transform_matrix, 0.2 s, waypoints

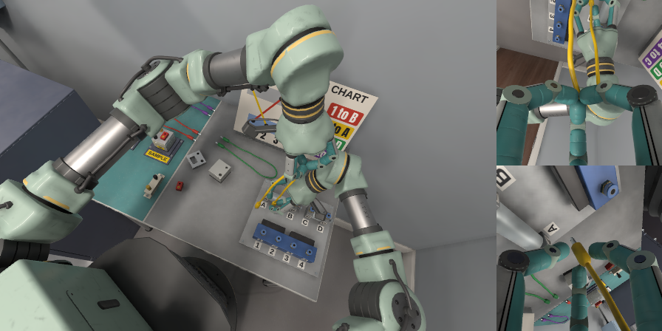R 503 -21 115, -39 34 -86, -65 56 52, 25, tips 0 -21 146, 18 10 146, -17 10 146. L 500 -39 376, 11 -32 -94, 45 86 -24, 2, tips 0 9 134, 8 -5 134, -7 -6 134. Base. Camera 244 -64 765, 40 25 -88, 66 -75 9
right matrix: -0.659 -0.646 -0.387 0.503 -0.753 0.563 0.341 -0.021 -0.002 0.516 -0.857 0.115; gripper: 0.025; thumb: 0.000 -0.021 0.146; index: 0.018 0.010 0.146; middle: -0.017 0.010 0.146
left matrix: -0.884 0.455 0.109 0.500 0.402 0.858 -0.319 -0.039 -0.238 -0.238 -0.941 0.376; gripper: 0.002; thumb: 0.000 0.009 0.134; index: 0.008 -0.005 0.134; middle: -0.007 -0.006 0.134
base: 0.000 0.000 0.000

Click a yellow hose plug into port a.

right gripper: 0.013; thumb: 0.000 -0.017 0.145; index: 0.013 0.008 0.144; middle: -0.013 0.007 0.144
left matrix: -0.884 0.454 0.108 0.500 0.402 0.858 -0.319 -0.039 -0.238 -0.238 -0.942 0.377; gripper: 0.000; thumb: 0.000 0.002 0.129; index: -0.001 0.000 0.127; middle: 0.002 0.001 0.127
